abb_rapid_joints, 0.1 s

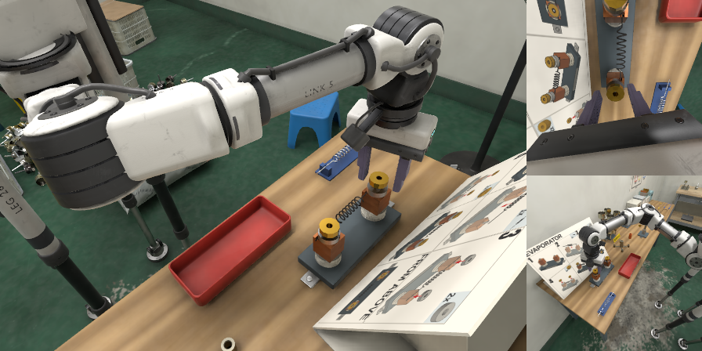R joints 24 108 -91 90 108 -89 153, 743 213 107, 0 0 -100, -100 -6 0, 46. Torso joints 530. Camera 870 -199 527, -48 53 -70, 80 60 -10
MoveAbsJ [23.5,108.3,-90.5,90.3,108.1,-89.2,153.2], vmax, fine, tool0;
g_MoveTo 45.9;
Set_torso [530.2];

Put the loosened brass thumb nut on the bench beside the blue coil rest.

MoveAbsJ [23.5,108.2,-90.6,90.2,108.1,-89.2,153.2], vmax, fine, tool0;
g_MoveTo 17.9;
